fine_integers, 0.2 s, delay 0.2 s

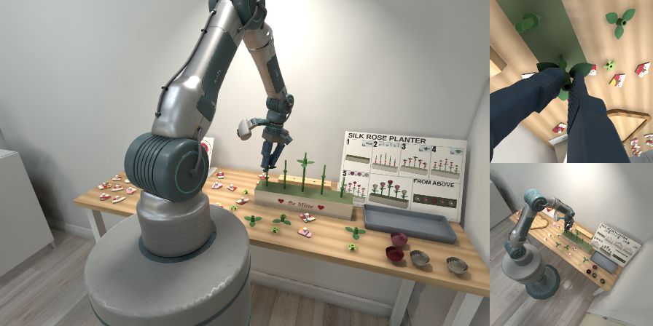R 533 -103 168, -6 18 -98, -69 70 17, 12. Base. Camera -380 -281 600, 87 25 -41, 27 -96 -2
53285,-10272,16787,-11782,28837,2994,1160,0,0,0

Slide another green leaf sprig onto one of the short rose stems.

53279,-10235,14802,-11762,28721,2492,49,11,-15,0
